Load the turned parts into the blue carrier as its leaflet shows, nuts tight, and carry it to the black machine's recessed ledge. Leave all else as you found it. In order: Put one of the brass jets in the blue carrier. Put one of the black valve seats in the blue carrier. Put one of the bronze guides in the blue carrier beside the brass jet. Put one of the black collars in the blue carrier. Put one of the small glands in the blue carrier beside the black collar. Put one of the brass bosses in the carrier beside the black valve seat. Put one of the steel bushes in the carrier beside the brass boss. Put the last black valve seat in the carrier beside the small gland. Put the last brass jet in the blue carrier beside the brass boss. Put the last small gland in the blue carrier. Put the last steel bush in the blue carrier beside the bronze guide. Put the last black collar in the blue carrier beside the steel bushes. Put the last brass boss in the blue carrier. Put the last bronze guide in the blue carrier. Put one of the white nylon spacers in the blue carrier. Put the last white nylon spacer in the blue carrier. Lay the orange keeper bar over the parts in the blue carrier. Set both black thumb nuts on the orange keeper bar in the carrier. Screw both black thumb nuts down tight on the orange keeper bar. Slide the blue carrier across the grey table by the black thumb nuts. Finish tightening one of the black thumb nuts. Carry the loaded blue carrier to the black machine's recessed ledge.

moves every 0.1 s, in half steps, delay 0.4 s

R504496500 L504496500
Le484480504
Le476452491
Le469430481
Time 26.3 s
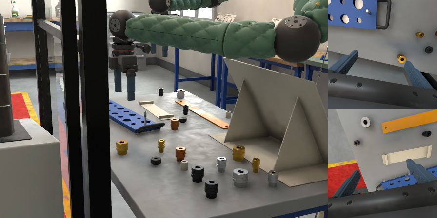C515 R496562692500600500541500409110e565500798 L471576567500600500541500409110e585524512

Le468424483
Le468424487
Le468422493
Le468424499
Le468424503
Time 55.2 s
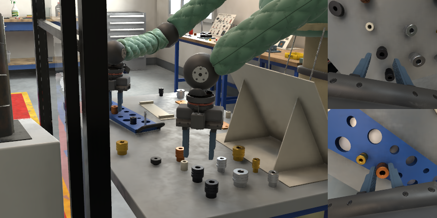C515 R455607629500600500598500478028e507545746 L523598495500600500597500477052e626467490

L500510504
L500524504
L500538504
L500540504
L502536504
L502522502
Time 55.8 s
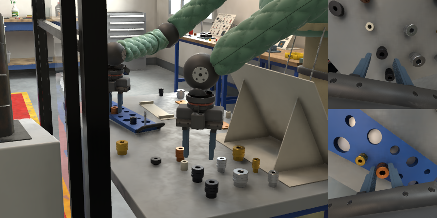C515 R456607629500600500598500478028e507545746 L523599495500600500597500477052e626467490

L500510502
L502504502
hold
L502498502
R502498502500500500511 L500496504498500500467
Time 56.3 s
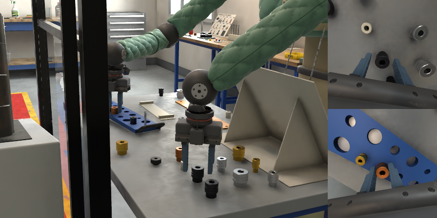C515 R456607629500600500598500478028e507545746 L523608495500600501597500477052e623473492

hold
hold
L502496502
R500494502 L502492502
R500476502e490488488 L502474502
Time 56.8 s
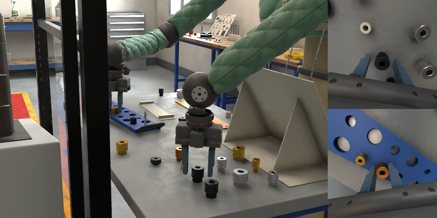C515 R456607629500600500598500478028e507545746 L523610495500600500597500477052e622473492

R502452504498500500519e484482494 L500448502
R510422516 L500414506
R523408533 L498394514
R542418557 L485392538e498460498
R560448576 L470412563e468470507
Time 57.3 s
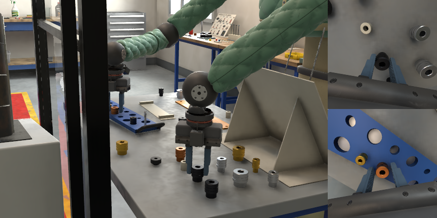C515 R456606629500600500598500478039e507545746 L523608495500600500597500477031e623473492

R571478590 L454446589e442484516
R571494592 L449476599e425502522
R573502594e532500587 L447494608e415508528
R575502594e534490587 L447496606e413510530
R575496594 L447494608e413508534
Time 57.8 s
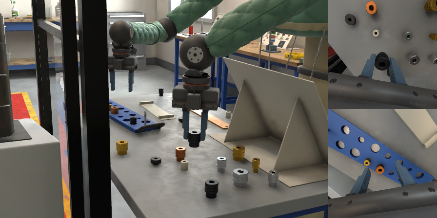C515 R463588639499600500598501478058e506540760 L520586502500600500597500477031e627462490

R577500596 L451498607e411516539
R577498596 L449494609e409512543
R575498594 L449494607e413514544
R575500594 L447496608e409518551
R573498594 L447496606e409520555
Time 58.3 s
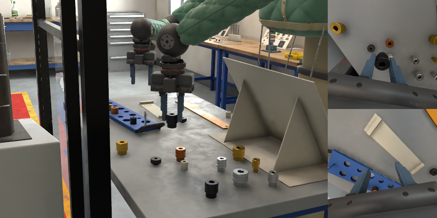C515 R481587662499600500598501478058e514538785 L506583528500600500597499477031e609461495

R575500594 L445496608e410518559
R577500594 L447498608e414520560
R577500592 L447496608e416518564
R574506588 L449496603502500502500e420520566
R566524578 L449496605e418520572
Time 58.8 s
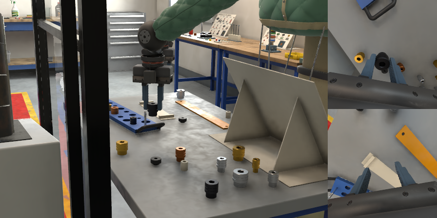C515 R500587687499600499598501478058e526529811 L492583555501600499597499477031e589463506

R552544561 L451498601
R531548535 L449496603
R512538514 L449496603
R504522500 L447498606
L449496603
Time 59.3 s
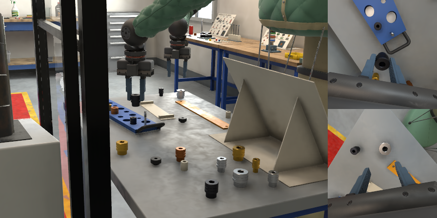C515 R518590710499600499598500478058e538513833 L477583582500600500597500478031e569465520

L451494603e433520596
L451494603
L449494603
L449496605
L449496603
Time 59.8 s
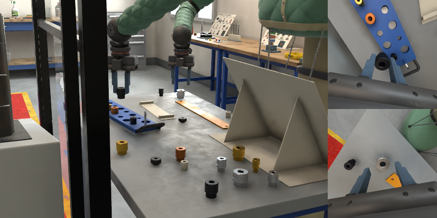C515 R521598715500600500598500478058e541512835 L463583610500600500597500477031e552470539

L451496603
L451500603
L451510601
L460538585
L470562563
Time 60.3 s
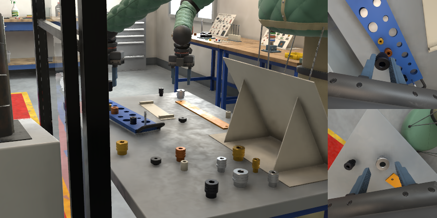C515 R521598715500600500598500478058e541512835 L449583637500600500597500477031e538474563

L485570536
L496560512
L502544498
L504528496
L504510498
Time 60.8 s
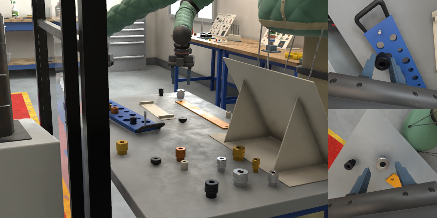C515 R521598715500600500598500478058e541512835 L437591660501600500597500477031e530485589

hold
hold
hold
hold
hold
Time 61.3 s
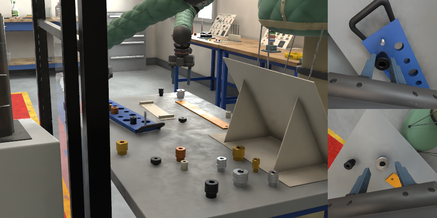C515 R521598714500600500598500478058e541512835 L436602662500600500597500477031e531493595

R504498496 L504496496
R504498494 L504496494
hold
L504496498
hold
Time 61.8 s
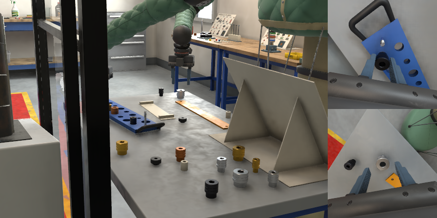C515 R521598715500600500598500478058e541512835 L436602662500600500597500477031e531493595

hold
L504496500
L504498500
L504502500
L502506498
L504508498
L504510500
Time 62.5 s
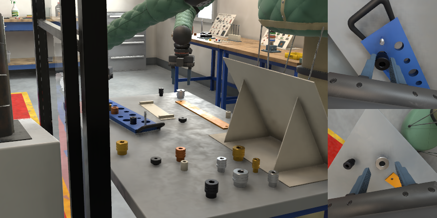C515 R521598714500600500598500478058e541513835 L436603661500600500597500477031e531493595

L504512500
L502512500
hold
L504498498
hold
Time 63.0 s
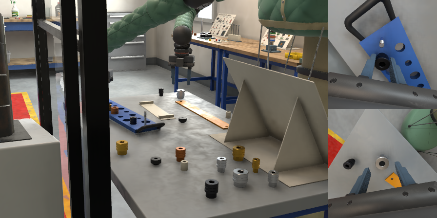C515 R521598714500600500598500478058e541513835 L436606661500600500597500477031e531495596

hold
L504498500500500500511
hold
hold
hold
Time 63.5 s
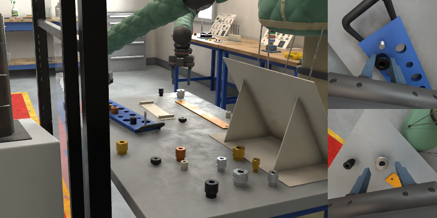C515 R521598714500600500598500478058e541513835 L436607661500600500597500477031e532496597

L502492498
R502510498 L502474498
R502524498 L506452496500500500513
R504538500 L514422488502504498500e491458480
R504542500 L523404475504506498500
R504534498 L545418453506510496500
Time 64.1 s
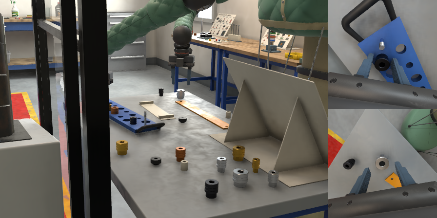C515 R521598714500600500598500478058e541513835 L436607661500600500597500477042e532496597

R502524498 L564446432508512494500
R502512498 L576472418510514492500
R502506500502502500467 L578488416510514492500
R502502500 L582498416510514492500
R502500500500500500500 L584498414510514492500
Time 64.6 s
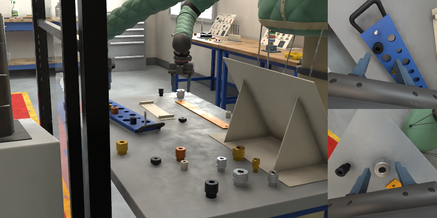C515 R521607714500600499598500478058e542517833 L440590657501600502596499473055e532483583

L584498414510514492500
L582498414510514492500e552506419
L582498414510514492500e554504422
L584496410510514492500e558504422
L584498412510514492500e562508426
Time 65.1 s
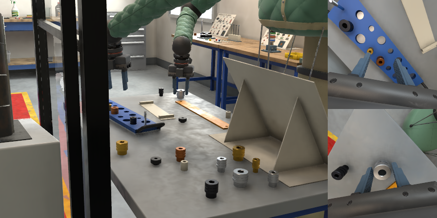C515 R521610714500600500597500477037e542518832 L460587636508599510592497462055e543479555

L582498414510514492500e562508432
L582496412510514492500
R502494500 L582498414510514492500
R502476500 L582498412510514492500
R502450500 L582498414510516492500
